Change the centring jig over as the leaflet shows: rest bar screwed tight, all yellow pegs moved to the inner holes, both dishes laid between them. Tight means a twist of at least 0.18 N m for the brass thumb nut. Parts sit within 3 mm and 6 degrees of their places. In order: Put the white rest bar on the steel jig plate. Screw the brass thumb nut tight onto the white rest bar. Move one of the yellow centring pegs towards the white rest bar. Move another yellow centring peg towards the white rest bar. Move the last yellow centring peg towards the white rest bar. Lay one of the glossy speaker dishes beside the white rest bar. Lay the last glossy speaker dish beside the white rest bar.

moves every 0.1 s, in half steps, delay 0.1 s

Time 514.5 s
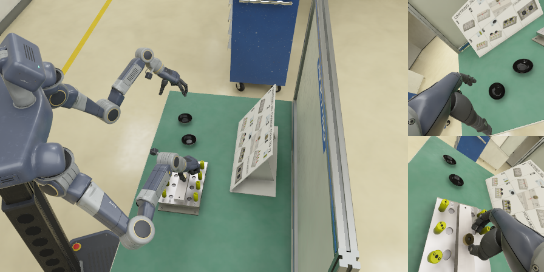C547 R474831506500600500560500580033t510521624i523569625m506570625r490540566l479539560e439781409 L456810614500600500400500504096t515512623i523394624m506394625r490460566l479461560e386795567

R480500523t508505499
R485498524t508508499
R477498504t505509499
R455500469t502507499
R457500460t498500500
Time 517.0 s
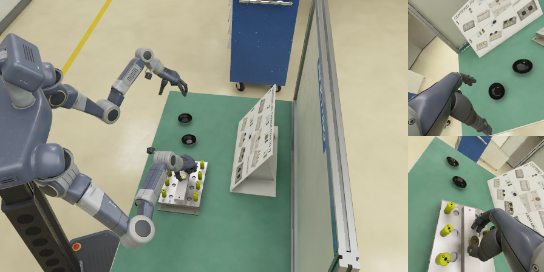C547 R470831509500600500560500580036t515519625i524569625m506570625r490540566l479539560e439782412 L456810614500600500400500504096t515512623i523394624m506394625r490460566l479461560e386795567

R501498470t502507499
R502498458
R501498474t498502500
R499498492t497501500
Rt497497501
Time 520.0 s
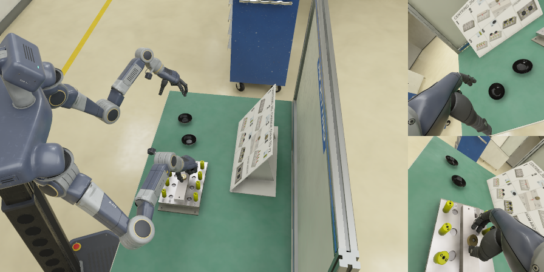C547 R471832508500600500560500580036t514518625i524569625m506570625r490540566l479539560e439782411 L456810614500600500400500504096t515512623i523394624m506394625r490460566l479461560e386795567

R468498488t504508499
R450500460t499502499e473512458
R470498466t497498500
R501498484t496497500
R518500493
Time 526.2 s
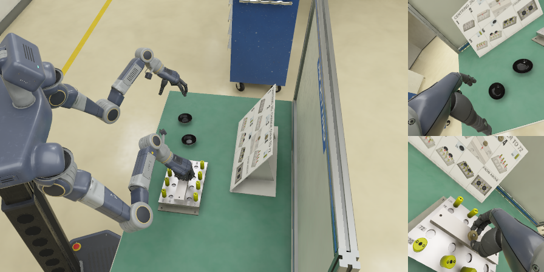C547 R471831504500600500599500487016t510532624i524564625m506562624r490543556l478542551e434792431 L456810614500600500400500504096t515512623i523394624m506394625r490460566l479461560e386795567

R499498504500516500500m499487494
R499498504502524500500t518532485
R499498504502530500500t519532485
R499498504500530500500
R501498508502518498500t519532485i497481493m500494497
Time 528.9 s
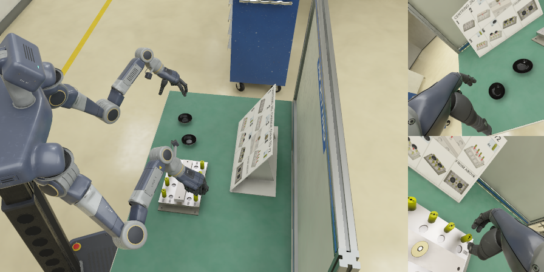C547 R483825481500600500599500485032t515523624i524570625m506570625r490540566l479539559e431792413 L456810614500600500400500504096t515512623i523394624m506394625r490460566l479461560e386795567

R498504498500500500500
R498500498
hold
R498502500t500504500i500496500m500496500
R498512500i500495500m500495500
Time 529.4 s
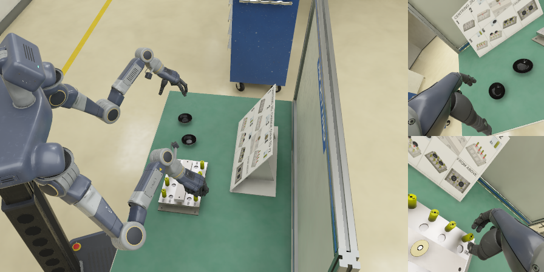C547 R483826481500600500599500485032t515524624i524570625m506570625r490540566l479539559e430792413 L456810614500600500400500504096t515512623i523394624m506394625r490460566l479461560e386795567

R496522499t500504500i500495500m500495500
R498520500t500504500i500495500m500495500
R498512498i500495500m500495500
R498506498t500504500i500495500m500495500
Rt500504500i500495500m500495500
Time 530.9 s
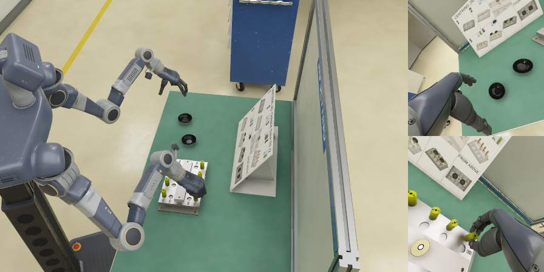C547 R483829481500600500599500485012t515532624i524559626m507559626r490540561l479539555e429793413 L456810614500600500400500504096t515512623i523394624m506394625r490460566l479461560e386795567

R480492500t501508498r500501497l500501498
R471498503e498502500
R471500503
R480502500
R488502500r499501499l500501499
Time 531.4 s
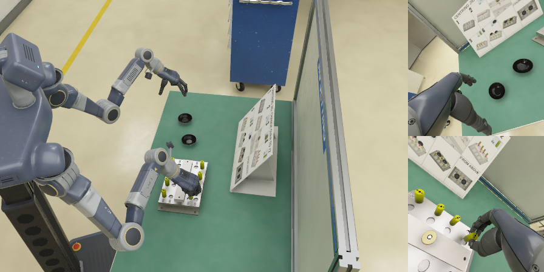C547 R477827482500600500599500485012t515532624i524559626m506558625r490541558l479540552e428794413 L456810614500600500400500504096t515512623i523394624m506394625r490460566l479461560e386795567

hold
hold
R500502500
R500504500
hold
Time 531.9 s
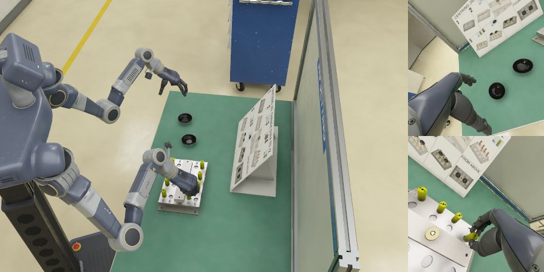C547 R477828483500600500599500485012t515532624i524559626m506558625r490542557l478541552e428794413 L456810614500600500400500504096t515512623i523394624m506394625r490460566l479461560e386795567

R498502498
R498502498
hold
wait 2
R498500500
R498504500
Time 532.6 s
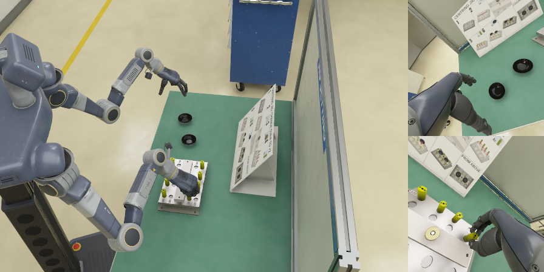C547 R477829483500600500599500485012t515532624i524559626m506558625r490542557l478541552e427795413 L456810614500600500400500504096t515512623i523394624m506394625r490460566l479461560e386795567

R498506498
R498508498
R498508500
R498508500
hold
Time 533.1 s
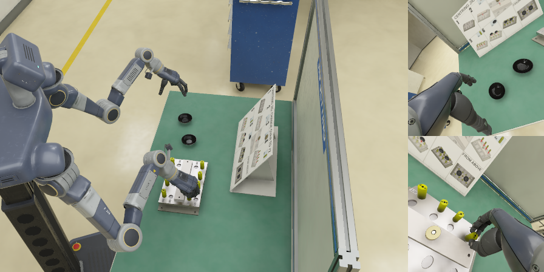C547 R477831483500600500599500485012t515532624i524559626m506558625r490542557l478541552e426795413 L456810614500600500400500504096t515512623i523394624m506394625r490460566l479461560e386795567

R498502498
hold
hold
R498500498t500506499i500497499m500498499r500501500
R498498498t500502500i500499500m500499500
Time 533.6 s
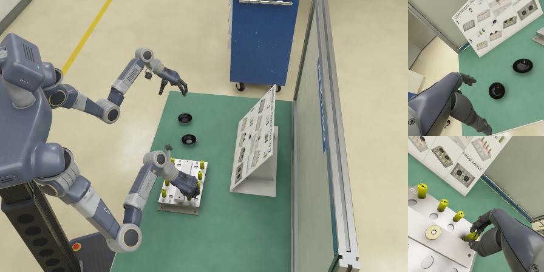C547 R477831483500600500599500485012t515532624i524559626m506558625r490542557l478541552e426796413 L456810614500600500400500504096t515512623i523394624m506394625r490460566l479461560e386795567

R498496498t500499500i500501500m500501500r500499500
R498492500t500498500i500502500m500502500r500499500
R498484500t500497500i500503500m500503500
R498476500t500496500i500505500m500504500
R498472500t500495500i500508500m500508500r500500502l501498502
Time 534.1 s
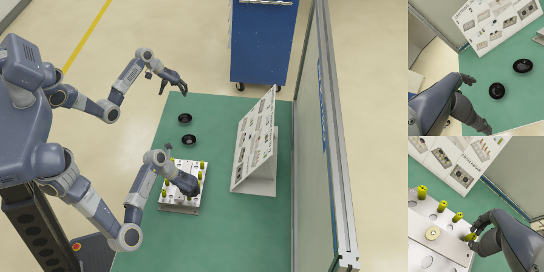C547 R477828483500600500599500485019t515528625i524562626m506562625r490541557l478541552e427795413 L456810614500600500400500504096t515512623i523394624m506394625r490460566l479461560e386795567

R502472502t500497500i500506500r500499506l500499505
R516480523l500499505e532478524
R530488546r500500503e543472542
R538494558r500500502e541474554
R535500555r500500502l501500502e533478553
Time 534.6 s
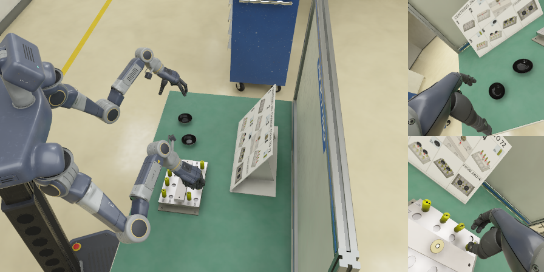C547 R482824490500600500599500485028t514525624i524568626m506568625r490540563l478539557e433791418 L456810614500600500400500504096t515512623i523394624m506394625r490460566l479461560e386795567

R520510534
R504516509r500500502
R499512496l500500501
Rl500500501
hold
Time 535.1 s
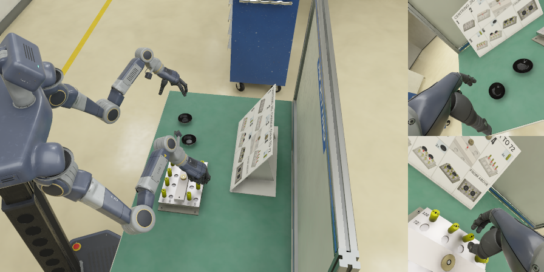C547 R486826496500600500599500485028t514525625i524568626m506568625r490540566l479539559e437789425 L456810614500600500400500504096t515512623i523394624m506394625r490460566l479461560e386795567

hold
R498512500t501505500i500494500m500496500
R498522498t501506500m500495500
R498522498i500493500m500495500
R498514498t500505500i500493500m500495500
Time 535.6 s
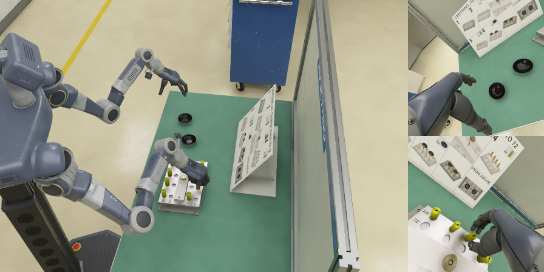C547 R486830496500600500599500485018t515530625i524562626m506564625r490540566l479539559e436790425 L456810614500600500400500504096t515512623i523394624m506394625r490460566l479461560e386795567

Rt500504500i500493500m500495500
R498502498t500505500i500493500m500495500
Rt500500499i499499499
Rt500505498i499496498m500498499
R496498497t501510497i498494498m500497498r500500497l500500497
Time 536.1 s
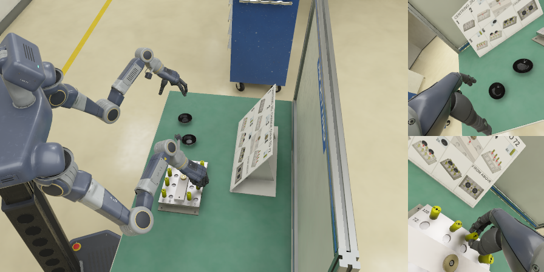C547 R486831496500600500599500485013t515531625i524558626m506560626r490540566l479539559e435790425 L456810614500600500400500504096t515512623i523394624m506394625r490460566l479461560e386795567

R498494498t501509498i499495499m500498499l501500497
R498488500t501507499m500498499r500500497
R496482499r500500497l501501498
R494482499l500501498
R490486498r500501498
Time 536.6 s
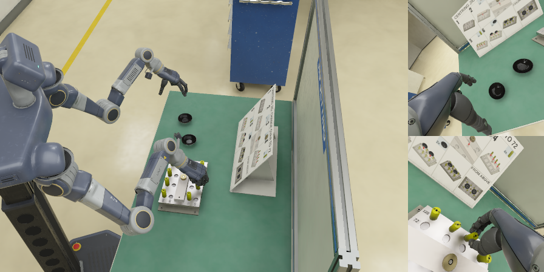C547 R485829496500600500599500485012t515532625i524558626m506560626r490540562l479540556e436790425 L456810614500600500400500504096t515512623i523394624m506394625r490460566l479461560e386795567

R479492502
R471496503e500500502
R471500503
R480502500
R488502500
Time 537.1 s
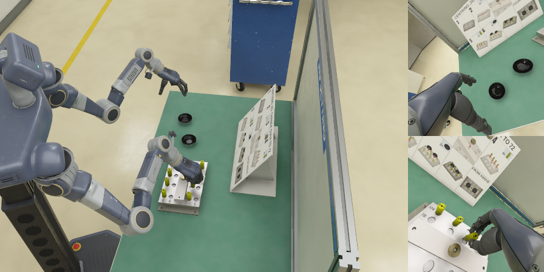C547 R479828497500600500599500485012t515532625i524558626m506560626r490541560l479540555e435791425 L456810614500600500400500504096t515512623i523394624m506394625r490460566l479461560e386795567

hold
hold
hold
R498502498
R498504500
R498504500
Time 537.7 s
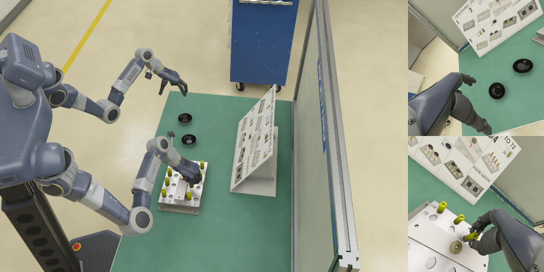C547 R479828497500600500599500485012t515532625i524558626m506560626r490541560l479540555e435791425 L456810614500600500400500504096t515512623i523394624m506394625r490460566l479461560e386795567

R500502498
hold
R498500498
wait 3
R498500498
R498504498
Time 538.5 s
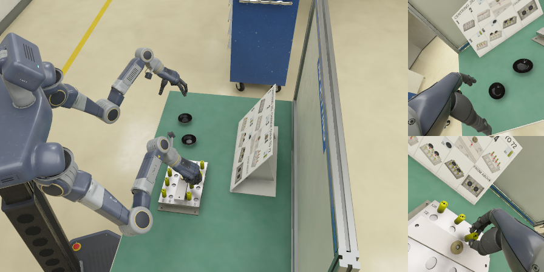C547 R479829497500600500599500485012t515532625i524558626m506560626r490541560l479540555e435791425 L456810614500600500400500504096t515512623i523394624m506394625r490460566l479461560e386795567

R498506498
R498508498
R498508498
R498508498
hold
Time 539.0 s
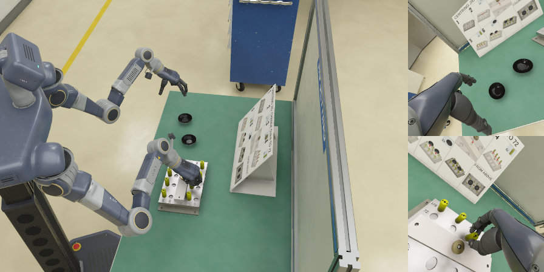C547 R479831497500600500599500485012t515532625i524558626m506560625r490541560l479540555e434792425 L456810614500600500400500504096t515512623i523394624m506394625r490460566l479461560e386795567

hold
Rt500505498i499496498m500498499r500501499l500500499
R498500498t500502500i500499500m500499500r500500499
R498496498t500499500i500501500m500501500r500499500l500500501
R498492498t500498500i500502500m500502500r500500501l500500501
R498484500t500497500i500503500m500504500
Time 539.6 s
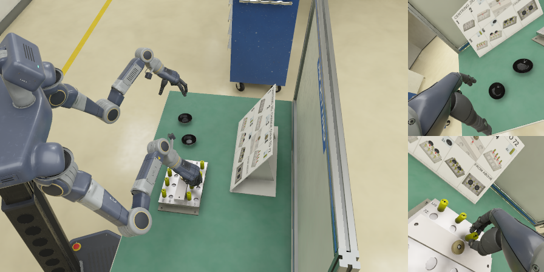C547 R479831497500600500599500485013t515532625i524559627m506561626r490541560l478540554e434792425 L456810614500600500400500504096t515512623i523394624m506394625r490460566l479461560e386795567

R498476500t500496500i500505500m500505500
R498472498t500494500i499510500m500507500r500500502l500500502
R502472502t500496500i499508499m500504500
R514478521i500504499r500500502e524478523
R529488540r500500502l500500502e529472540
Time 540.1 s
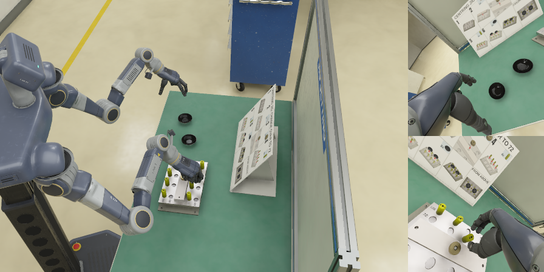C547 R479825497500600500599500485028t515525625i524568626m506568626r490541562l478540556e436790426 L456810614500600500400500504096t515512623i523394624m506394625r490460566l479461560e386795567

R538494548r500500502e526472549
R534500547r500500502e520476548
R520508526e509488528
R505516507r500499501l501499501
R499512496r500499501
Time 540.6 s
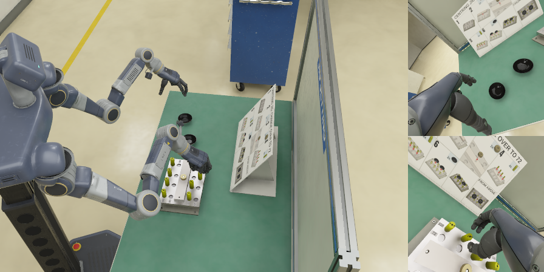C547 R488825509499600499599500485028t514525625i524568625m506568626r490541565l478540558e441784437 L456811614500600500400500504096t515512623i523394624m506394625r490460566l479461560e386795567

R497504495
hold
hold
R498512498t501506500i500496500m500495500
R498524498t501507500i500495500m500494500
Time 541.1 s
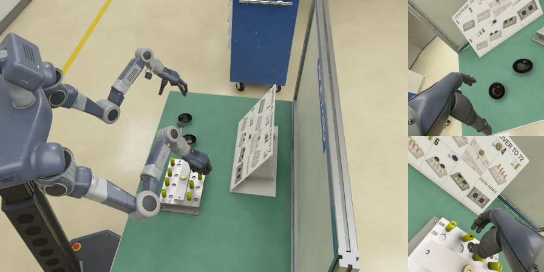C547 R488827509500600500599500485028t514525625i524568625m506568626r490540566l479539559e441785436 L456810614500600500400500504096t515512623i523394624m506394625r490460566l479461560e386795567

R498522498t500507500i500495500m500494500
R498514498t500506500i500495500m500494500
Rt500506500i500495500m500494500
Rt500504500i500495500m500499500
R498500498t500504499i499499500m500498499
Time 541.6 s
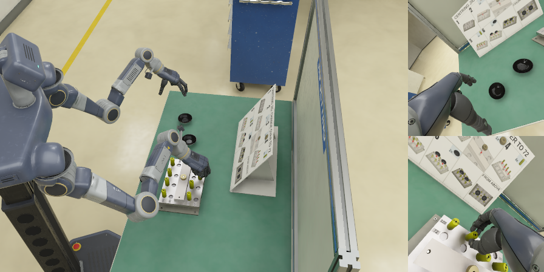C547 R488831508500600500599500485013t515533625i524561626m506560626r490540566l479539559e439787436 L456810614500600500400500504096t515512623i523394624m506394625r490460566l479461560e386795567

Rt501508497i499497499m500496498r500500499l500500499
R498498498t501509497m500495498r500500497l501500497
R498496498t500507498m500496498
R498488498r500500497
R498480498r500500497l500500498
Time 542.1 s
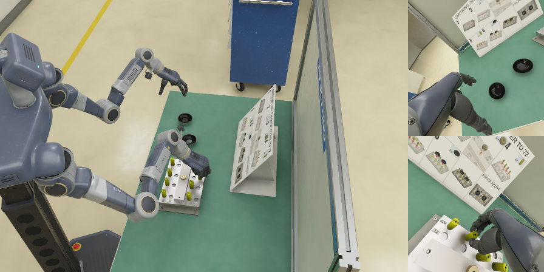C547 R488831508500600500599500485012t515534625i524561626m506560626r490540563l479539557e439787436 L456810614500600500400500504096t515512623i523394624m506394625r490460566l479461560e386795567

R494480499
R490486500
R479492502r500501499l500501499
R471498503
R471502503
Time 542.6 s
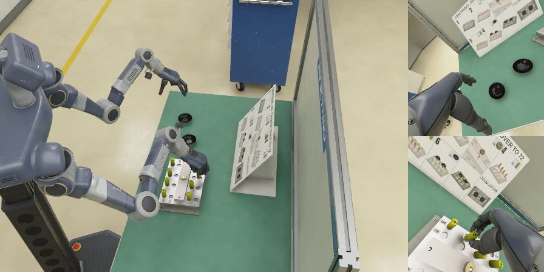C547 R485827509500600500599500485012t515534625i524561626m506560626r490540560l479540555e440786437 L456810614500600500400500504096t515512623i523394624m506394625r490460566l479461560e386795567

R478502500
R488502500
Re504494501
hold
hold
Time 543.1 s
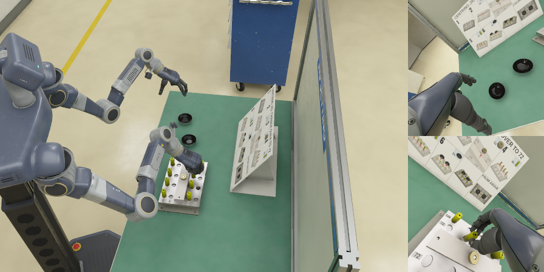C547 R481828510500600500599500485012t515534625i524561626m506560626r491541560l479540554e439787437 L456810614500600500400500504096t515512623i523394624m506394625r490460566l479461560e386795567

R498500498
R498502498
R498504498
hold
R500500498
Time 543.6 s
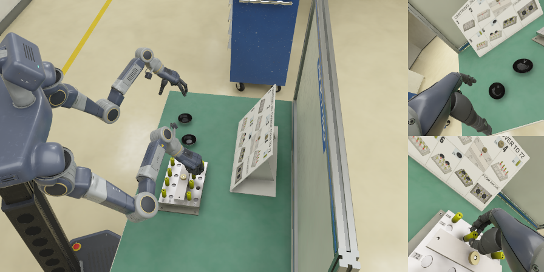C547 R481829510500600500599500485012t515534625i524561626m506560626r491541560l479540554e439787437 L456810614500600500400500504096t515512623i523394624m506394625r490460566l479461560e386795567

R500500498
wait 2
R496500497
R496502497
R498504498
R498506498
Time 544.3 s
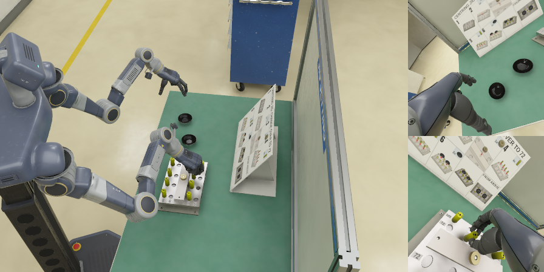C547 R481829510500600500599500485012t515534625i524561626m506560626r491541560l479540554e439788437 L456810614500600500400500504096t515512623i523394624m506394625r490460566l479461560e386795567

R498508498
R498510498
R498506498
hold
Rt501507498m500497499r499501499l500500499
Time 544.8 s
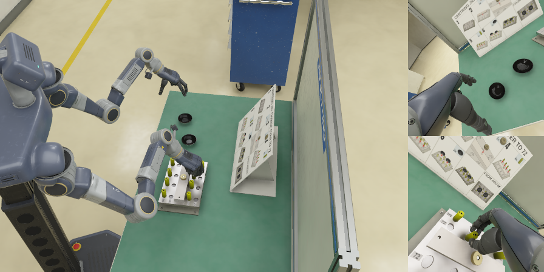C547 R481831510500600500599500485012t515534625i524561626m506560625r491541560l479540554e438788437 L456810614500600500400500504096t515512623i523394624m506394625r490460566l479461560e386795567

hold
Rt501508498r499501498
Rt501504499i500498499m500498499r500500499
Rt499500500i500499500m500499500r501499501l500500501
R498498498t500498500i500502500m500501500
R498494498t500497500i500503500m500503500
R500488498t500496500i500505500m500504500
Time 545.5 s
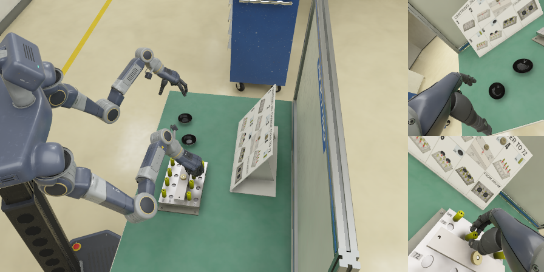C547 R481831510500600500599500485015t515532625i524562626m506561626r491541560l478540554e438788437 L456810614500600500400500504096t515512623i523394624m506394625r490460566l479461560e386795567

R500478498t500492500i500507500m500508500r500500502l500500501
R498472498t500494500i500505500m500506500r499500503l500500502
R496470497r499500503l500500503
R506476511i499500500r499500503l500500502
R526486537r500500502l500500502
